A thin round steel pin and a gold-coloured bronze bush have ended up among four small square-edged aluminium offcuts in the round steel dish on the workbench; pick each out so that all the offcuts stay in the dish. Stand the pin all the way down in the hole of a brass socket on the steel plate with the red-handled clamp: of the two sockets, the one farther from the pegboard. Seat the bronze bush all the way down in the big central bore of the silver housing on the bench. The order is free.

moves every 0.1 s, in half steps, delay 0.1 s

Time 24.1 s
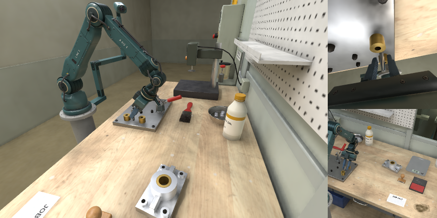C528 R462593409447583517471500404026

R499500502488500465500
R499500502491500469500
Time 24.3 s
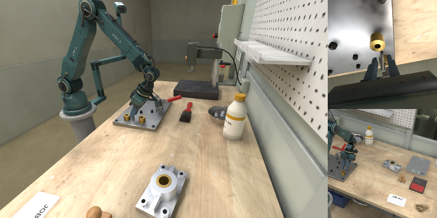C528 R462593409457590513471500404026

R500498500492500474500
R500498500494500480500
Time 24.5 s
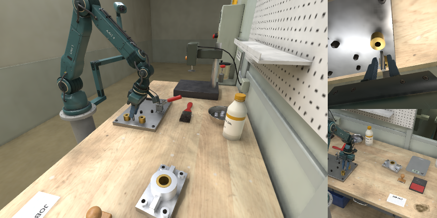C528 R461593409467594510471500404026

R500498500495500485500
R500498500497500489500
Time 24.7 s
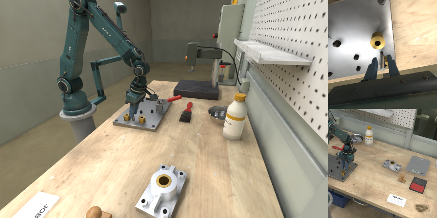C528 R461593409473596508471500404026

hold
R500498500499500497500
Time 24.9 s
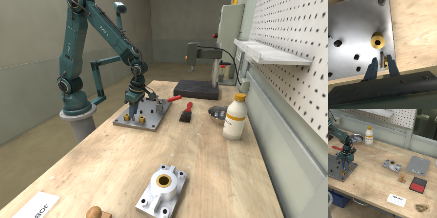C528 R461593409477597507471500404026

R500500500
hold
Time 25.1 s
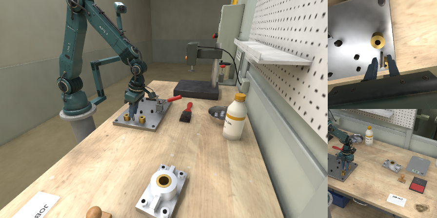C528 R461592409477597507471500404026

hold
R500500500500500500474
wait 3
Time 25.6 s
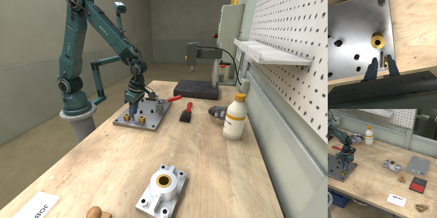C528 R461592409477597507471500404026

hold
hold
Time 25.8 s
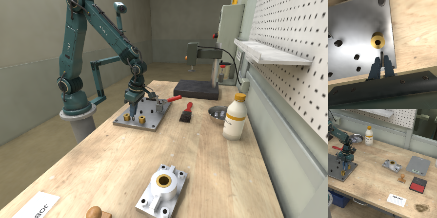C528 R461592409477597507471500404011

R500494500501500503500
R503482499501500505500
R505470499502500508500
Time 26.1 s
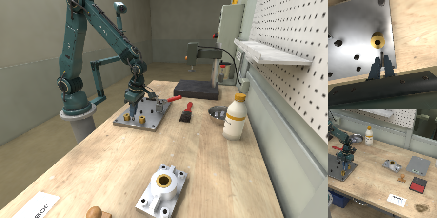C528 R461592409476597507471500404011

R505460499503500511500
R499464502505500515500
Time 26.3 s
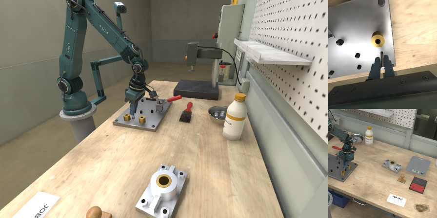C528 R462589409474596508471500404011

R488478504506500517500
R478494505506500520500
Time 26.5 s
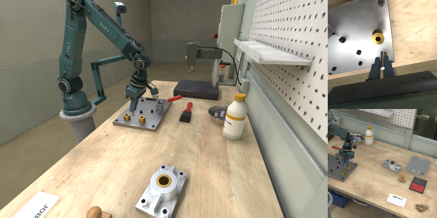C528 R462585409468594510471500404011

R475502506505500522500
R475502506506500520500
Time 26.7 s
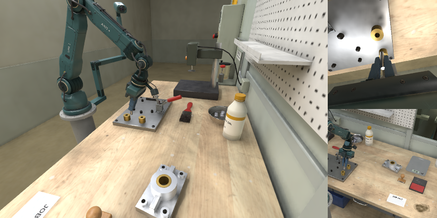C528 R460585409463592511471500404011

R480502506504500516500
R484500504504500512500
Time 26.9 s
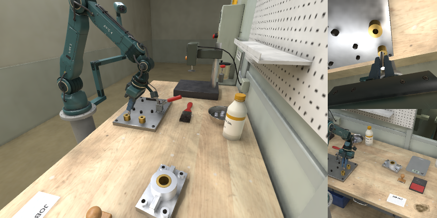C528 R457585410456589514471500404011

R489500503502500508500
R493498500501500505500
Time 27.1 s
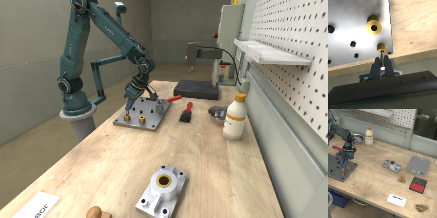C528 R456585411452587515471500404011

hold
hold
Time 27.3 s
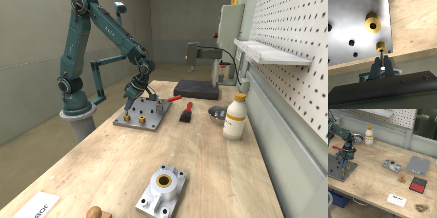C528 R455585411451586515471500404011

hold
R499504502
R496510502
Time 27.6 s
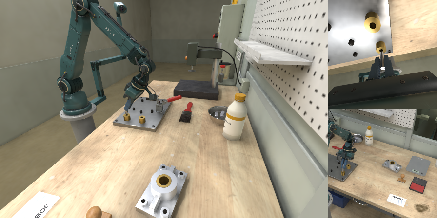C528 R455585411451586515471500404011

R496512502
R499510502
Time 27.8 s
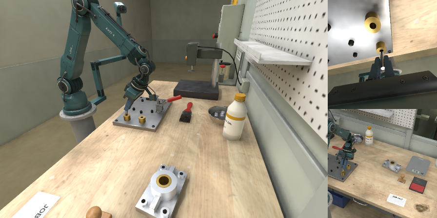C528 R455586411451586515471500404011

R502506501
R503506499
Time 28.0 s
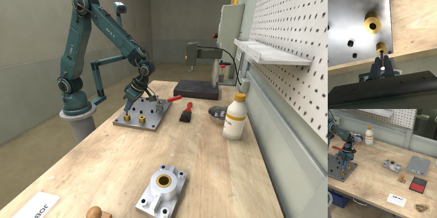C528 R455587411451586515471500404011

R505506499
hold
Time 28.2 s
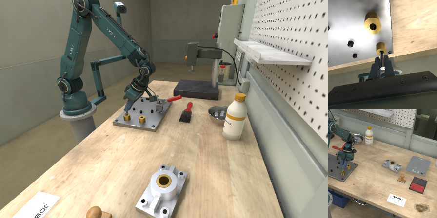C528 R455587411450586515471499404011

R500506500498500492500
R497504501497500486500
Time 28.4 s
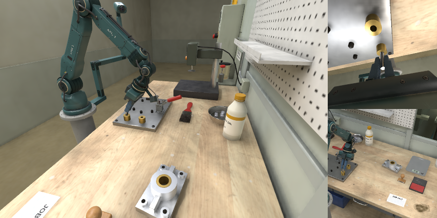C528 R455587411451586515471500404011

R496502502495500478500
R495500501493500477500
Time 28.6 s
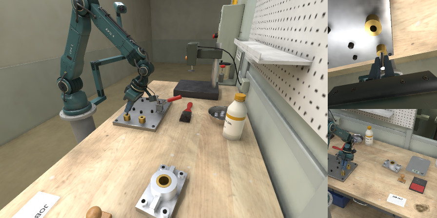C528 R455588411456589513471500404011

R493500503494500475500
R493500503493500477500
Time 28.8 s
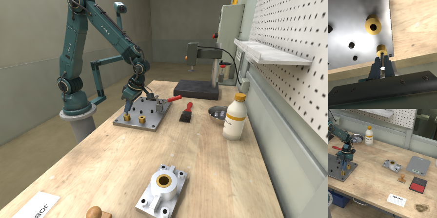C528 R455588411462592511471500404011

R492502502494500480500
R493504500496500484500
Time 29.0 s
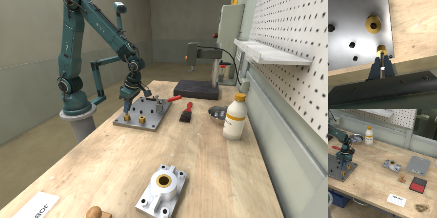C528 R454588411470595509471500404011

R496504500
hold
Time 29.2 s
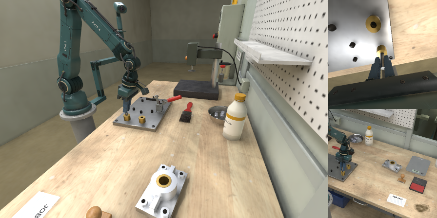C528 R453588411477597507471500404011

hold
hold
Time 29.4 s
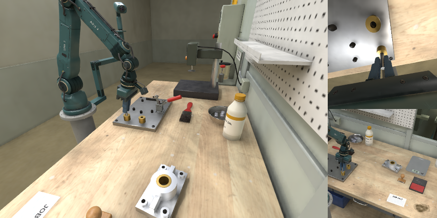C528 R453589411477597507471500404011

R499508502
R499514502
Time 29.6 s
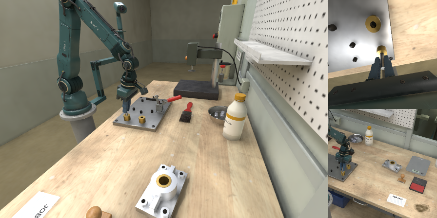C528 R453589411477597507471500404011

R499518502
R499518502
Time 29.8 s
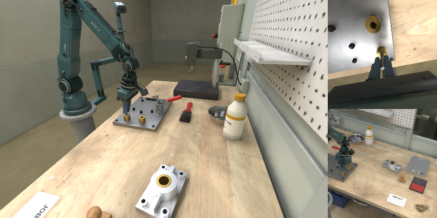C528 R453591411477597507471500404011

R500516500
R500512500
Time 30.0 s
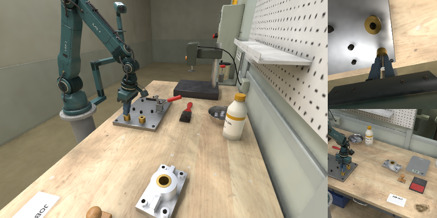C528 R453592411477597507471500404011

hold
hold
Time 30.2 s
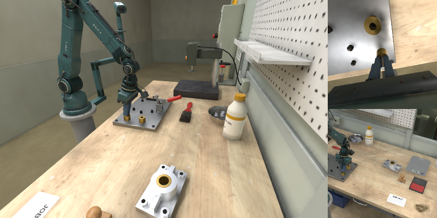C528 R453593411477597507471500404011

R500504500500500500521
hold
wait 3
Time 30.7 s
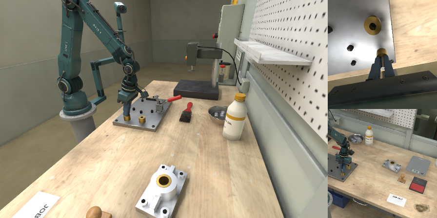C528 R453593411477597507471500404023

hold
R500498500
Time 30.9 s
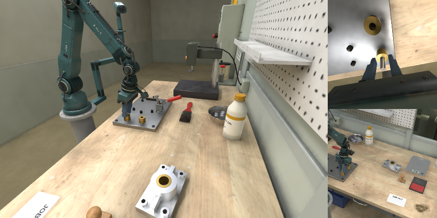C528 R453593411477597507471500404032

R500486500
R499468502
R502452501
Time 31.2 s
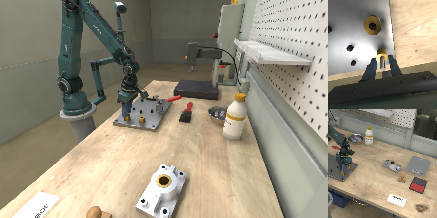C528 R453591411477597507471500404032

R506440501499500497500
R512434500497500493500
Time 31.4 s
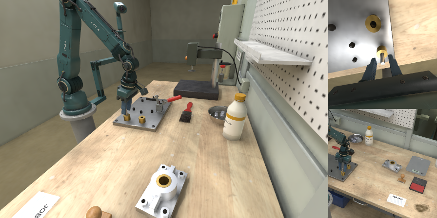C528 R453588411477597507471500404032

R517430499496500491500
R517438499497500489500
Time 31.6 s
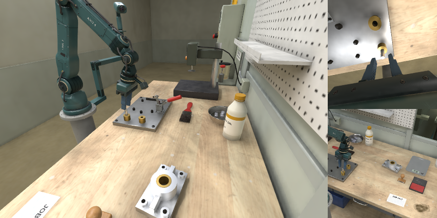C528 R454581411479598506471500404032

R514444497499500490500
R508456495498500492500
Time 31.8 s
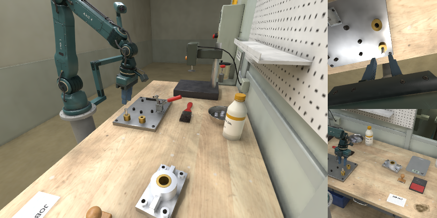C528 R456575411482598505471500404032

R505464496
R501480498499500497500
